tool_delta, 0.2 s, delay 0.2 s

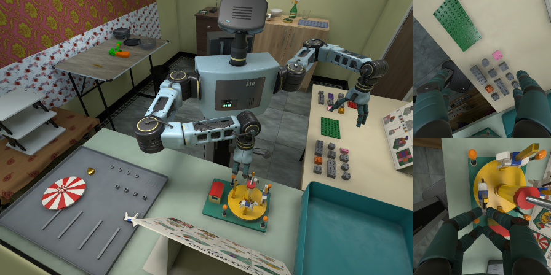R 135 661 509, 1 100 -8, -31 -8 -95, 3, tips 19 -6 131, 19 13 131, -19 7 130, -19 -5 130. L 641 598 784, -1 100 0, 54 0 -84, 112, tips 19 66 131, 19 -66 131, -19 -66 131, -19 66 131. Base. Camera 1575, 0 69 73, 100 -1 0

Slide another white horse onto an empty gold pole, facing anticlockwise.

R500500500500500500515t500488500i500511500m500510500r500489500 L500500500500500500500t500500500r500500500 B500500500
